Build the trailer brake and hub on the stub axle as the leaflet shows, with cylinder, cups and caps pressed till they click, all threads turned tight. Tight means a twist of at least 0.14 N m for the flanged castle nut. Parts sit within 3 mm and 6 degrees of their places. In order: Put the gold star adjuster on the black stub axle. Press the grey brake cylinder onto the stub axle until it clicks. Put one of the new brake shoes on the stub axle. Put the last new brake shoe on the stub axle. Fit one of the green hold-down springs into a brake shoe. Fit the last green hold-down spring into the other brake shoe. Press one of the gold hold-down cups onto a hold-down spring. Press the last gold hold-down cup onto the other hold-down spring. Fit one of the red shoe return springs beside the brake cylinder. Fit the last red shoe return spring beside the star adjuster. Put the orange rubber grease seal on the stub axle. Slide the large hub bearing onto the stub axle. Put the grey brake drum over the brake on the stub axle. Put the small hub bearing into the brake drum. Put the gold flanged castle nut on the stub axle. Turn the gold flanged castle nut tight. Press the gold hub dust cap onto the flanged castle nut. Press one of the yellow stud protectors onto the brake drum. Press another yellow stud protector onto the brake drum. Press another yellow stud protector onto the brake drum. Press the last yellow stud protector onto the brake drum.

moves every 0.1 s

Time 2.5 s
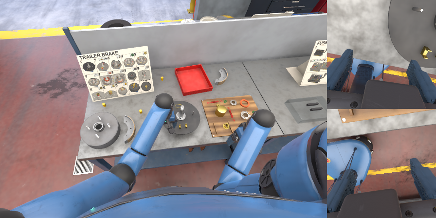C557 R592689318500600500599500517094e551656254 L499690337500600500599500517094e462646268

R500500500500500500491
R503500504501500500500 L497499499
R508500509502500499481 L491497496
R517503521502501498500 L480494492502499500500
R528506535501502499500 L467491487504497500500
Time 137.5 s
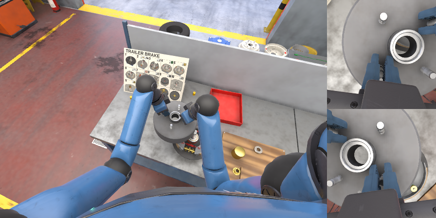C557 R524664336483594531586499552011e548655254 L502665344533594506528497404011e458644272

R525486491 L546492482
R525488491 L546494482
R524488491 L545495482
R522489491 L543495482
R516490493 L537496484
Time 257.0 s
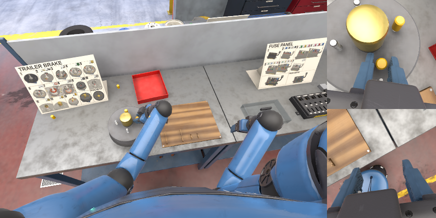C557 R592676326505596527598500482069e549656250 L463685348440576523536500593027e460648265

L500494500
L500486500
L500477500
L500472499
L500475499
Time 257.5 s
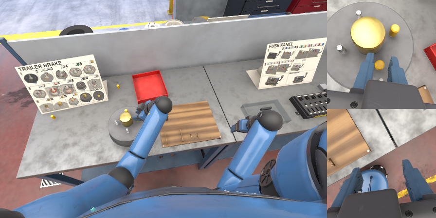C557 R592676326505596527598500482069e549656250 L463676348440576523536500593027e461647266

L500482500
L500491501
L500497500
hold
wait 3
B501502496
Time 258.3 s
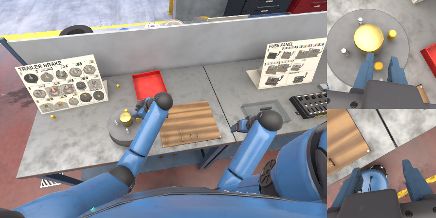C557 R592676326505596527598500482069e549656250 L463671348440576523536500593027e462647267

B505507484
B510514467
B514520452
B517524442
B519527437
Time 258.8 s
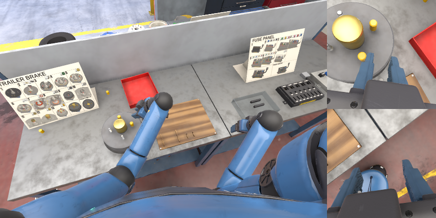C557 R591676326505596528598500482069e549656251 L463671348440576523536500593027e461647267

B520527436
B518525440
B515521449
B510515463
B506508480
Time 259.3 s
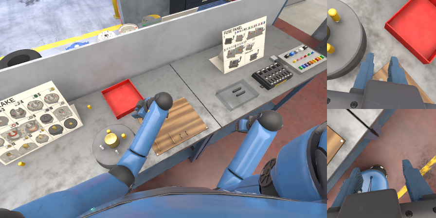C557 R592676325505596527598500483069e550656250 L463671348440577523536500593027e462647266

hold
hold
hold
hold
hold
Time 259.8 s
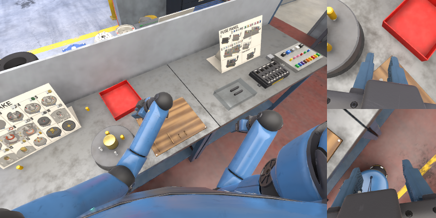C557 R591676326505596528598500482069e549656251 L463671348440576523536500593027e461647267

hold
L493501502500501500505
L485502505500503500504
L471505510500506500500
L456509514500510500507
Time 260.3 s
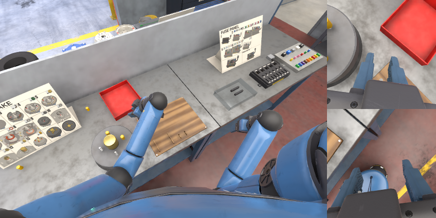C557 R591676326505596527598500482069e549656250 L456672351441576526540500592029e458648266

L446512517500513500500
L442514520500515500505
L441516521501515500500
L442518520501515500500
L444521519500515500500
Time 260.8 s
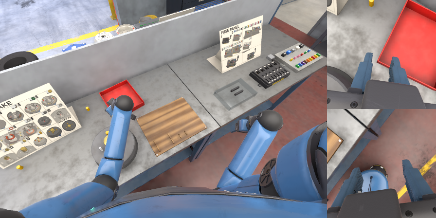C557 R592676326505596527598500483069e549656250 L425681362450577540563500578031e446651260

L445523519500515500500
L445526518501515500500
L446528518501515500500
L449528517501514500500
L452527516501512500500
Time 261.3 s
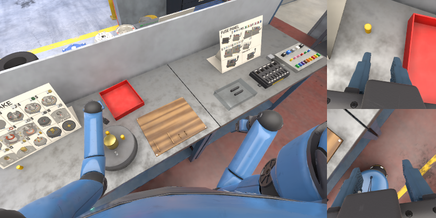C557 R592676326505596527598500482069e549656250 L395695372463577552582500558036e436650263

L459524514500509500500
L467520511500505500500
L478514507500503500500
L488508504
L495503501
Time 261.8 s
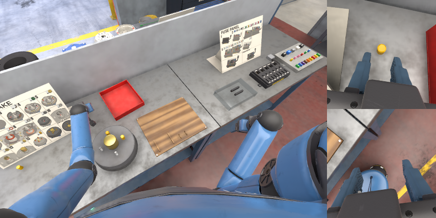C557 R592676326505596527598500482069e549656250 L380705377469577556587500549036e427645271

hold
hold
L500500500
L500501501
L498506505
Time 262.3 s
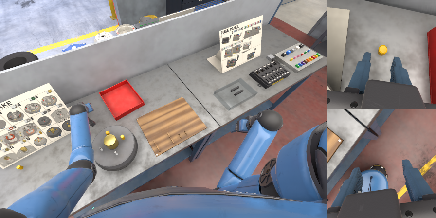C557 R592676326505596527598500482069e549656250 L379706377469577556587500549036e427645272

L496512510500500501500
L493516514
L493519515
L494515511
L497508506
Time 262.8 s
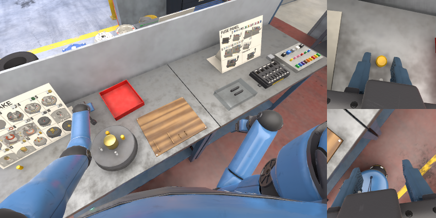C557 R592676326505596527598500482069e549656250 L376714383468577556587501549036e422638283

L499502502501500500500
hold
hold
L500500500500500500470
hold
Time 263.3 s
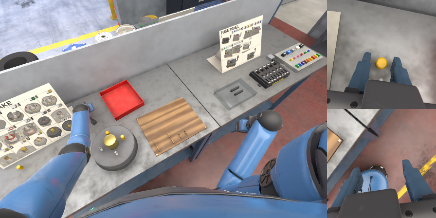C557 R592676326505596527598500482069e549656251 L375715384468576556587500549036e422637284

hold
hold
L500499500
hold
hold
hold
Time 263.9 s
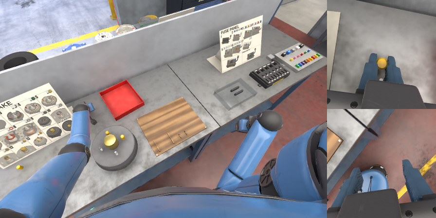C557 R592676326505596527598500482069e549656250 L375715384468576556587500549017e422637284

L500495499
L502490496500501500500
L507483488500504500500
L513477479500508500500
L519473471500514500500
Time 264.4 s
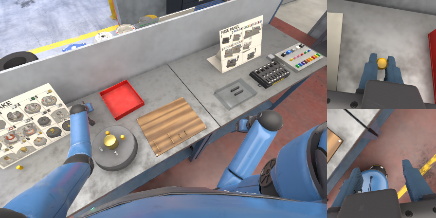C557 R592676326505596527598500482069e549656250 L378708379471576558590500544017e426644273

L524472464500519500500
L527472460500522500500
L529472457500525500500
L530473455500526499500
L531474454500527499500
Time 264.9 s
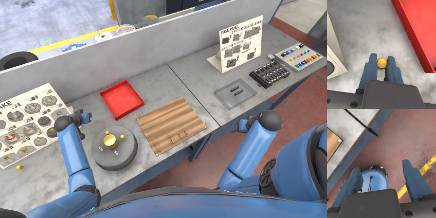C557 R592676326505596527598500482069e549656250 L393692357498576565600500503017e434654249

L531476453500527500500
L532479451500527500500
L533481450500528499500
L533483449499529499500
L531486450499527500500
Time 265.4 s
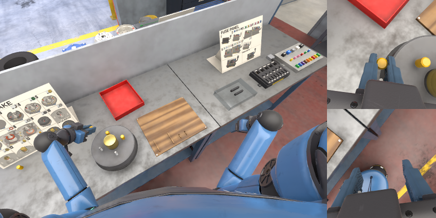C557 R592676326505596527598500482069e549656251 L411680330530576557588501453017e441656235

L529489452500524499500
L525492459500518499500
L519495467499512500500
L513499478499507500500
L507502489
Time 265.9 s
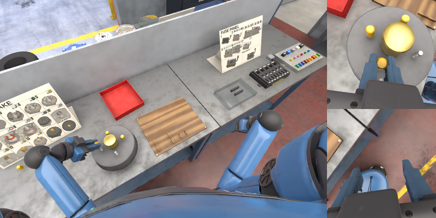C557 R592676326505596527598500482069e549656251 L423676310545576546571501429017e448655227

L502502496
L500501499
hold
hold
L500502499
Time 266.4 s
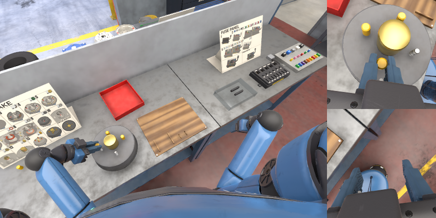C557 R592676326505596527598500482069e549656250 L424677308546576546571500429017e449655226

L501504499
L501508499
L500511500
L500514500
L500516500
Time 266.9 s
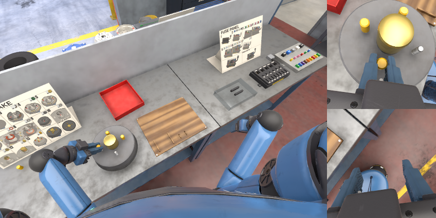C557 R592676326505596527598500482069e549656250 L424682308546576546571500429017e450655225

L500512500
L500507499
L500503499
L500503499499500500500
hold
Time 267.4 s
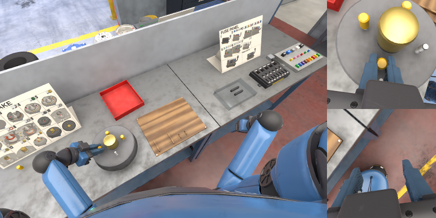C557 R591676326505596527598500482069e549656250 L424685308546576546571500429017e451655224

hold
L500502499
L500501499
L500500499
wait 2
L499500499500501500515
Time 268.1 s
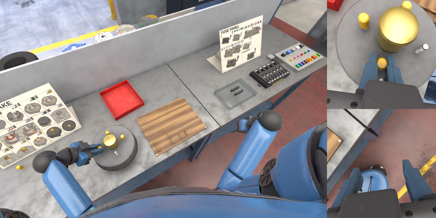C557 R592676326505596527598500482069e549656250 L424685308546576546570500429017e451655224

L499500499500501500510
L499500499499500500500
hold
hold
hold
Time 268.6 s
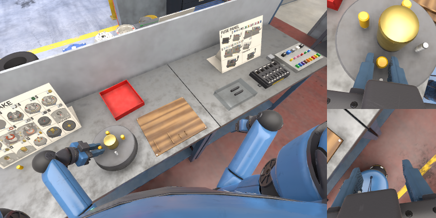C557 R592676326505596527598500482069e549656250 L424685308546576545570500429027e451655225

hold
hold
L500493500
L498484500500499500505
L489478499500498501500
L478476497499496501504
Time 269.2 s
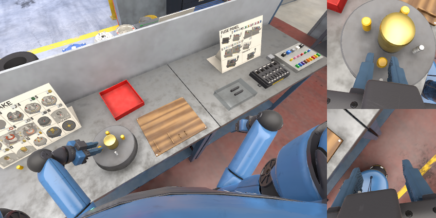C557 R592676326505596527598500482069e549656250 L421679308545577546571500430027e449655226

L461485495497491502500
L447499493495486504505
L439508491494483504500
L436513490493482504503
L435515490493481504500
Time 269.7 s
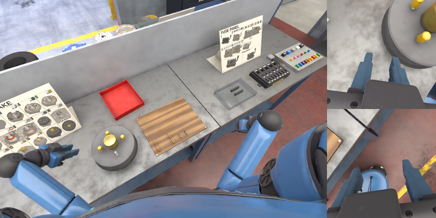C557 R592676326505596527598500482069e549656250 L393678304528583548587499451031e440656234

L435516490492480504505
L435516489492481504500
L435516489492481503500
L435517489492480502500
L436518489491480502500
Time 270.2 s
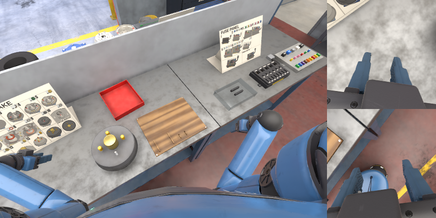C557 R592676326505596527598500482069e549656250 L361686298509590543598499481036e424653241

L437520488491481502500
L438521488492482501500
L441521489493482500500
L444521490493484500500
L451519491494489501500
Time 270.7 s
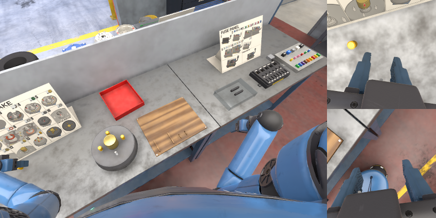C557 R592676326505596527598500483069e549656250 L324698292496596529598498519036e402644248

L461516493496493501500
L474511495
L486505497
L495502499500499501500
hold
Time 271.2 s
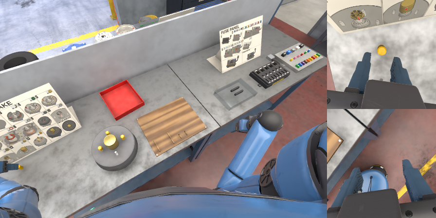C557 R592676326505596527598500482069e549656250 L312704289494597525597500525036e391637250

hold
hold
hold
hold
L499500500
hold
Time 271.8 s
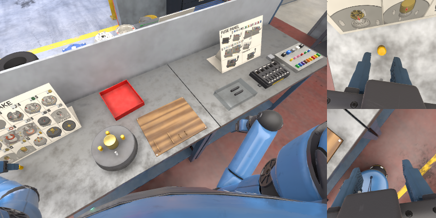C557 R592676326505596527598500482069e549656250 L312704290493597525597500526036e391637250

L500500500
hold
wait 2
L499507503
L499515506
L499522507
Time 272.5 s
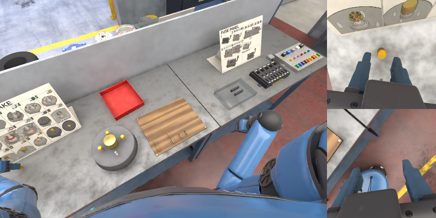C557 R592676326505596527598500482069e549656251 L311707291493597525597500526036e389636251

L499525507
L499518506
L499510503
hold
hold
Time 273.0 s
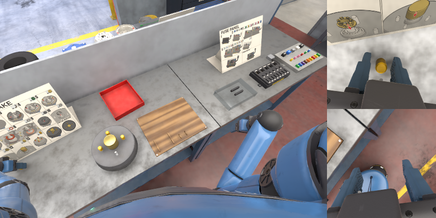C557 R592676326505596527598500482069e549656250 L311716293493597525597500525036e386632253

L501500499
L501500500500500500470
L500500500
hold
hold
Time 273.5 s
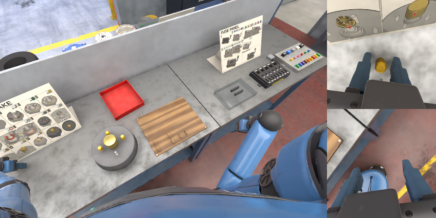C557 R592676326505596527598500482069e549656250 L311716293493596525597500525027e386632253

hold
hold
hold
hold
L502495500
L505490501
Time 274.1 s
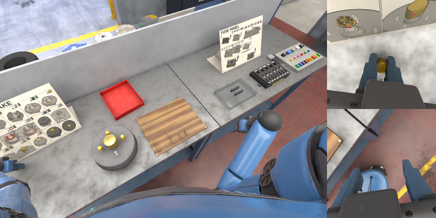C557 R592676326505596527598500482069e549656250 L311715293493596525597500526017e386633253

L516484502
L529479502
L542478503
L550478504
L554479504
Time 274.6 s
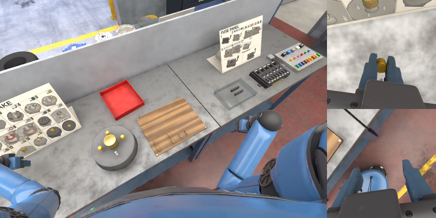C557 R592676326505596527598500482069e549656250 L328704295493596525597501526017e406646248

L557479505
L558479505
L558480505
L559481505
L560481505
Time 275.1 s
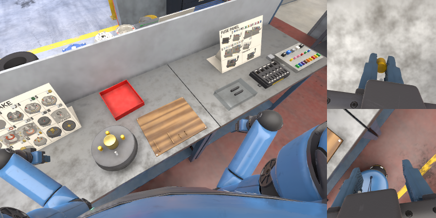C557 R592676326505596527598500482069e549656250 L360693297492596525597501526017e430654241

L560482505
L559484505
L559485505
L560485505
L560484505
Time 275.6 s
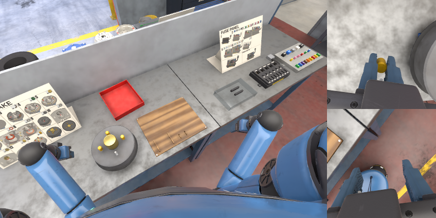C557 R592676326505596527598500482069e549656250 L393683299492596525597501526017e446655229

L560484505
L561485505
L560486505
L557488505
L554491504
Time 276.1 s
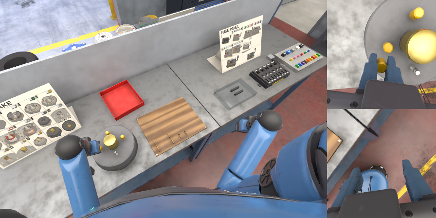C557 R592676326505596527598500482069e549656250 L425675302492596525597501526017e447654218

L546498504
L536506503
L523509502
L512508501
L505505501
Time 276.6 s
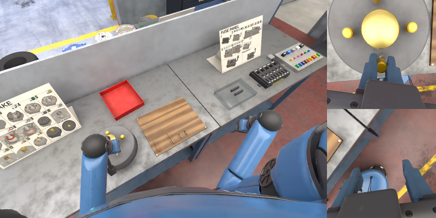C557 R592676326505596527598500482069e549656250 L441677303493596525597500526017e442654216

hold
hold
L500502500
L501504500
L501508500
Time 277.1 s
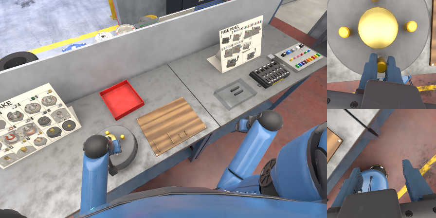C557 R592676326505596527598500482069e549656250 L442678303493597525597500525017e442654215

L501511500
L500514500
L500515500
L500512500
L500508500
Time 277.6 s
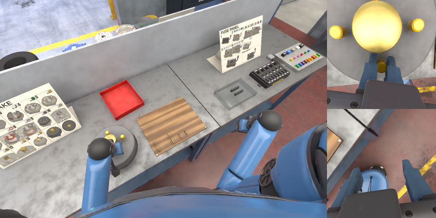C557 R592676326505596527598500482069e549656250 L442686303493597525597500525017e442653212

L500504500
hold
hold
L500502501
L500501501
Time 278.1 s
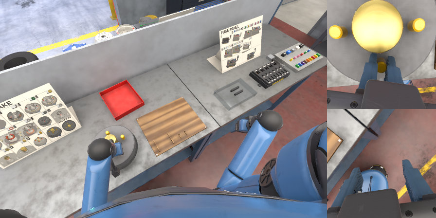C557 R592676326505596527598500482069e549656251 L442686303493596526597500526017e442653212

L500500501
L500499501
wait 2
L500499501500501500515
L500500501500501500510
hold
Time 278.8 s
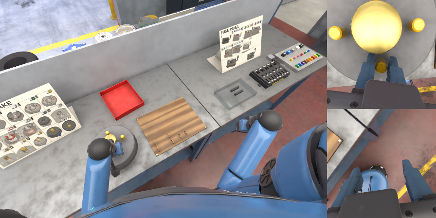C557 R592676326505596528598500482069e549656251 L442686303494597525597500525030e442653213

L500500500
hold
hold
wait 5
L501499499
hold
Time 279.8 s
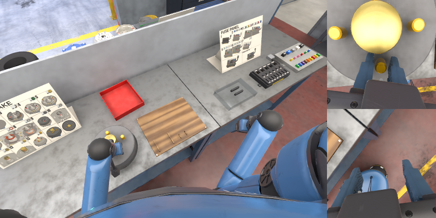C557 R592676326505596527598500482069e549656250 L442686303494597525597500525027e442653212

hold
hold
L499494500500500500504
L498486500500499500512
L490479499
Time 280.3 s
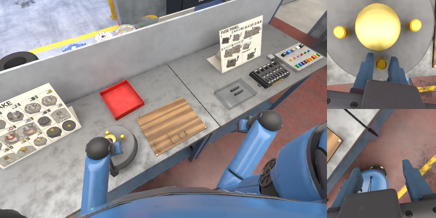C557 R592676326505596527598500482069e549656250 L442681303493597525597500525028e442654213

L480475496500498500523
L466476492501496500500
L453480490502494501510
L446484489502493502500
L443488489501493502500
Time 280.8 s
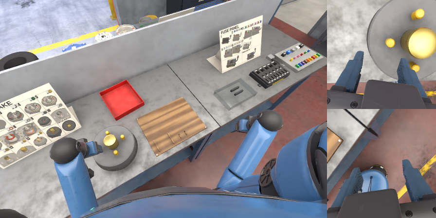C557 R592676326505596528598500482069e549656251 L418670298490596527594500534059e448654217

L441492488501492502500
L440496488502492503500
L442500489502492503500
L446503489501493502500
L453504490501495502500
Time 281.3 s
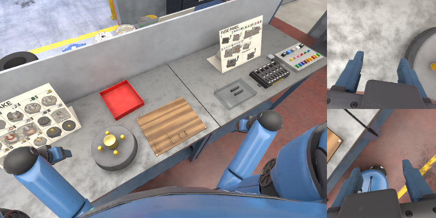C557 R592676326505596527598500482069e549656250 L388669292484594529588501547059e448655228

L462504492500496502500
L475503495
L487502498500499501500
L495501499
hold
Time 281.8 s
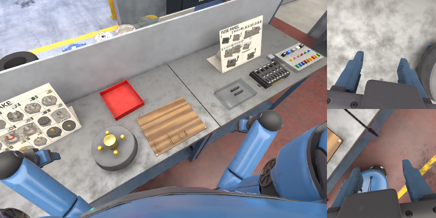C557 R592676326505596527598500482069e549656250 L378671290482594528587502549059e444656232

L500500500
hold
hold
hold
hold
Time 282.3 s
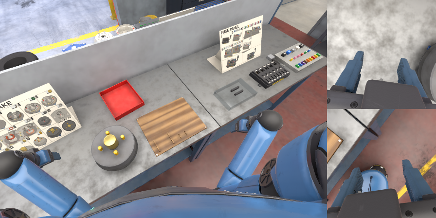C557 R592676326505596527598500482069e549656250 L378671290482594528587502549059e444656232

hold
hold
hold
hold
hold
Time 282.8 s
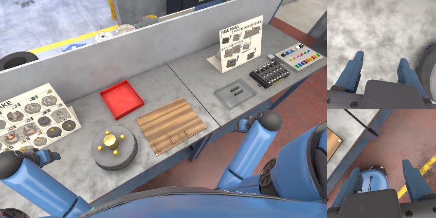C557 R592676326505596527598500482069e549656250 L378671290482594528587502549059e444656232

done
